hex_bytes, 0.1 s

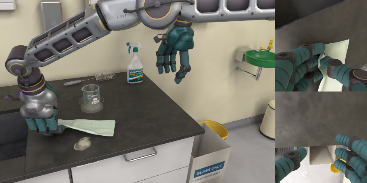R 178 382 954, -5 99 12, -38 -13 92, 70, tips 0 -51 232, 37 47 234, 0 48 235, -37 47 235. L -349 555 744, 1 95 33, 0 -33 95, 0, tips 0 12 231, 37 -3 233, 0 -16 237, -37 -1 233. Camera 1444, 1 46 89, 100 -3 0

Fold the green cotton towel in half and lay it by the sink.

7FF800800800800800A63800800800800800800800800800800800800800801800800800800FFF800800800800800800800800800800800800
